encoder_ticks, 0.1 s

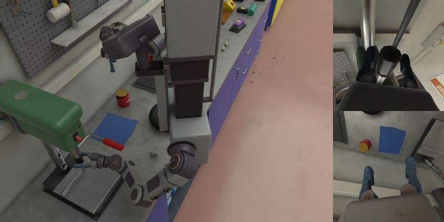R joints 169 2 -38 86 -39 -81 0, 344 -376 1408, 0 0 -100, 0 100 0, 72. L joints 43 10 95 79 -70 27 -155, 527 35 1171, 98 -5 20, 5 100 0, 55. Torso joints 671. Base. Camera 106 796 2245, -2 -70 -72, -100 6 -4
3965,2073,1613,3032,1610,1123,2051,72,2537,2160,3129,2952,1246,2357,287,55,671,0,0,2048

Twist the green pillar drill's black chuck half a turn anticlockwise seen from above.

3965,2072,1613,3032,1610,1124,2051,72,2572,2278,3102,3035,1389,2308,426,55,671,0,0,2048
